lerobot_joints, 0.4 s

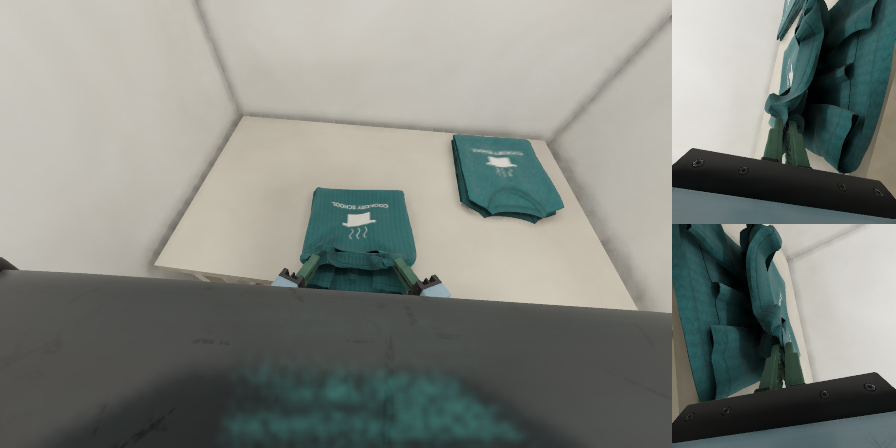R joints -19 6 -11 133 -145 23 -122, 347 -129 879, 88 42 -22, 25 -1 97, 5. L joints 51 42 -101 131 -53 -73 7, 343 69 879, 90 -38 -23, -25 0 -97, 6. Torso joints 468. Base. Camera 142 5 1373, 53 4 -85, 7 -100 0
{"right_j1.pos": -19.1, "right_j2.pos": 5.6, "right_j3.pos": -10.6, "right_j4.pos": 133.1, "right_j5.pos": -144.9, "right_j6.pos": 22.6, "right_j7.pos": -121.6, "right_grip.pos": 5, "left_j1.pos": 51.2, "left_j2.pos": 41.8, "left_j3.pos": -101.3, "left_j4.pos": 130.9, "left_j5.pos": -52.7, "left_j6.pos": -73.1, "left_j7.pos": 6.6, "left_grip.pos": 5, "t1.pos": 468.2, "forward.pos": 0.0, "left.pos": 0.0, "turn_left.pos": 0.0}

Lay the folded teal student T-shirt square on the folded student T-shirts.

{"right_j1.pos": -19.3, "right_j2.pos": 5.7, "right_j3.pos": -10.7, "right_j4.pos": 133.2, "right_j5.pos": -144.9, "right_j6.pos": 22.3, "right_j7.pos": -121.7, "right_grip.pos": 0, "left_j1.pos": 51.1, "left_j2.pos": 41.8, "left_j3.pos": -101.4, "left_j4.pos": 131.0, "left_j5.pos": -52.9, "left_j6.pos": -73.3, "left_j7.pos": 6.5, "left_grip.pos": 6, "t1.pos": 468.1, "forward.pos": -43.4, "left.pos": 0.0, "turn_left.pos": 0.0}
